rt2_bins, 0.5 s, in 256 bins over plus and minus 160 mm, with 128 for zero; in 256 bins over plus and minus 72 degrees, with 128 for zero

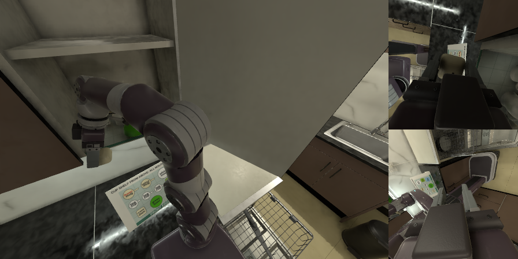R 288 -405 1206, 1 70 -71, -1 -71 -70, 42. L -170 472 1482, -41 0 -91, 0 100 0, 62. Base. Head 60 40. Camera -18 73 1821, 38 66 -64, 87 -50 0

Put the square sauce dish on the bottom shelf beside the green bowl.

0 128 128 128 128 128 128 141 133 160 128 128 127 127 114 128 128 128 128 128
